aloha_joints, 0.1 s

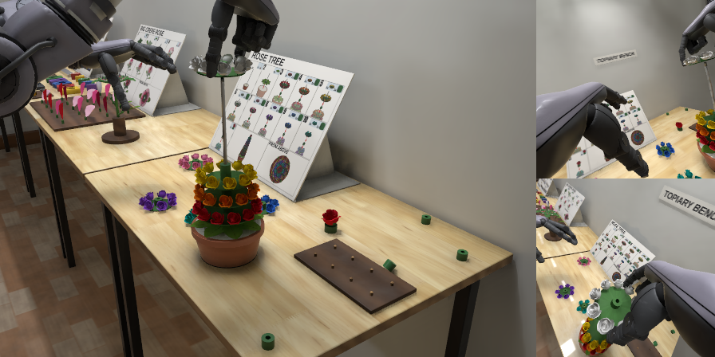R joints 16 -4 114 24 -103 -14, 494 -159 336, -14 19 -97, 87 50 -2, 54, tips 15 0 125, 25 93 126, 5 45 63, -12 43 55, -28 40 51. L joints -15 -7 117 43 -41 -30, 462 115 257, 45 -49 -75, -82 11 -56, 96, tips 15 12 123, 26 -105 124, 5 -106 125, -16 -106 122, -40 -102 103. Torso joints 587. Base. Camera 123 -820 468, 51 77 -39, 83 -56 0
[-0.268, -0.125, 2.046, 0.756, -0.717, -0.521, 1.00, 0.015, 0.012, 0.123, 0.026, -0.105, 0.124, 0.005, -0.106, 0.125, -0.016, -0.106, 0.122, -0.040, -0.102, 0.103, 0.287, -0.072, 1.996, 0.411, -1.789, -0.242, 0.57, 0.015, 0.000, 0.125, 0.025, 0.093, 0.126, 0.005, 0.045, 0.063, -0.012, 0.043, 0.055, -0.028, 0.040, 0.051, 0.587, 0.000, 0.000, 0.000]

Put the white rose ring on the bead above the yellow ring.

[-0.269, -0.124, 2.047, 0.756, -0.717, -0.521, 1.00, 0.015, 0.012, 0.123, 0.026, -0.105, 0.124, 0.005, -0.106, 0.125, -0.016, -0.106, 0.122, -0.040, -0.102, 0.103, 0.274, -0.070, 1.991, 0.412, -1.774, -0.249, 0.40, 0.016, 0.009, 0.126, 0.024, 0.085, 0.126, 0.005, 0.045, 0.063, -0.012, 0.043, 0.055, -0.027, 0.040, 0.051, 0.587, 0.000, 0.000, 0.000]
